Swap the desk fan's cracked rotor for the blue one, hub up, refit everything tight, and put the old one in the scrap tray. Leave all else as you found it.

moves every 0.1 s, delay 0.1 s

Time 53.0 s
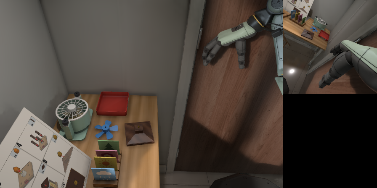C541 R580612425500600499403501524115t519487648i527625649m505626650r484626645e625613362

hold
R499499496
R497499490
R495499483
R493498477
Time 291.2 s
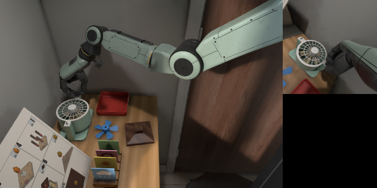C541 R431640415502600500402502480019t519537649i531576650m508573650r486551571e533582383

Ri500502500m500505500
Rm500503500r500500501
Rt500499500m500502500r500499505
Rr500499506
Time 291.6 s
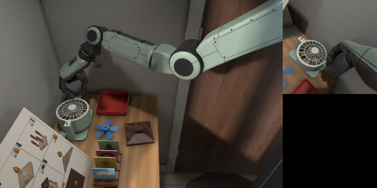C541 R431640414502600500402502480024t519535649i531578650m508578650r486550572e533582383

Rr500499505
Rr500499504
hold
R500500500500501500500
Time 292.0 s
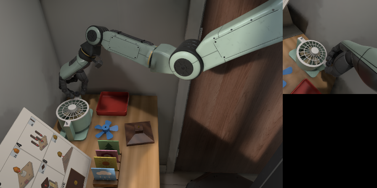C541 R431640415502600500402502480025t519534649i531578650m508579650r486549579e533582383

R500499500500507500500
R501499499500514500500
R501500499500520501500
R501500500501524501500
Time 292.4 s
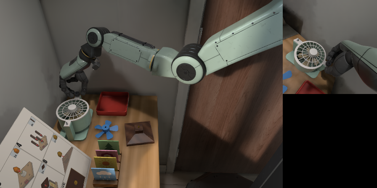C541 R431640414501600499400501495025t519534649i531578650m508579650r486549579e535585381

R500500499501527500500
R499500499501528500500
R499500499501529500500
R499499499501529500500
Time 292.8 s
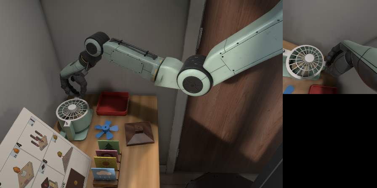C541 R431640414500600499409501542025t519534649i531578650m508579650r486549579e538591373

R500500499501529500500
R500500499501530500500
R500500499501530500500
R499500500501531500500
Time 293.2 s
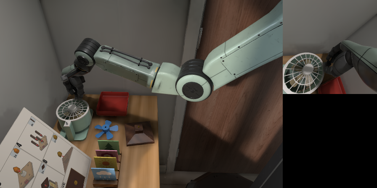C541 R430640413499600499433500574025t519534649i531578650m508579650r486549579e536591368

R499500500501531499500
R500500500501529499500
R500499500501526500500
R500499499500522500500
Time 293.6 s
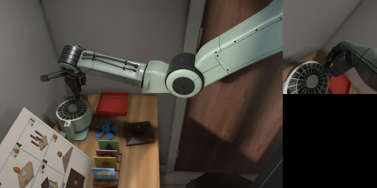C541 R430640414499600500472499596025t519534649i531578650m508579650r486549580e527584365

R500499499499516500500
R500500500499508500500
hold
hold
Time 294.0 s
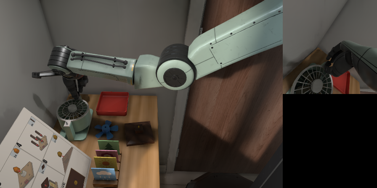C541 R429640413498600499492500600025t519534649i531578650m508579650r486549580e521577365

Rt501500500i500501500m500499500
Rt501504500i500497500m500496500
Rt500505500i500496500m500495500
Rt500505500m500495500
Rt500504500i500496500m500495500
